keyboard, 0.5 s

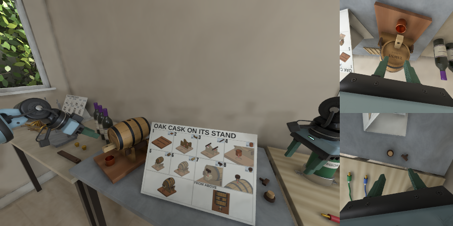R 450 307 340, -8 99 15, -4 -15 99, 62. L -341 272 477, 44 71 54, -77 -1 64, 42. Base. Camera 494, 0 34 94, 100 0 0

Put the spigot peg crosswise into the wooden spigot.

R> d7 f68 w49 k8 e42 j1
